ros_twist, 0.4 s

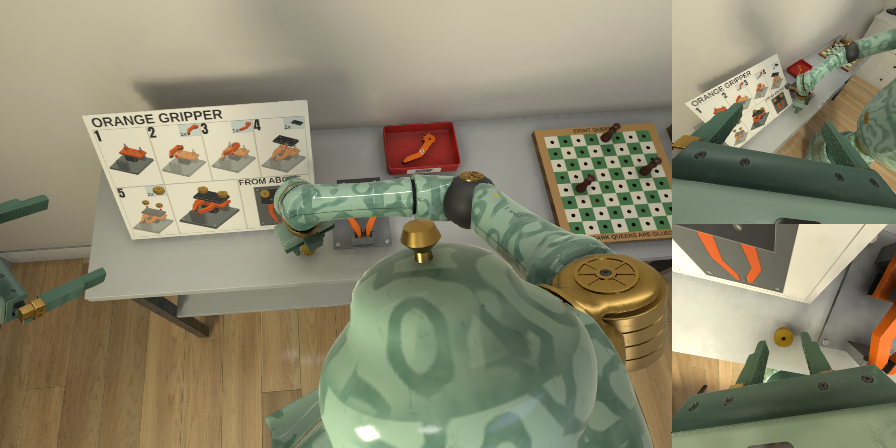R 431 -35 40, 0 -1 -100, 4 -100 1, 46. L 423 267 466, 27 -77 -57, -96 -24 -13, 110. Base. Camera 97 67 993, 34 -17 -93, -47 -88 -1

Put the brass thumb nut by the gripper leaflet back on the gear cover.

right_twist: {linear: {x: 0.002, y: 0.002, z: -0.058}, angular: {x: 0.02, y: -0.01, z: 0.00}}
right_gripper: {position: 0.046}
left_twist: {linear: {x: 0.000, y: 0.000, z: 0.000}, angular: {x: 0.00, y: 0.00, z: 0.00}}
left_gripper: {position: 0.110}
cmd_vel: {linear: {x: 0.000, y: 0.000}, angular: {z: 0.000}}
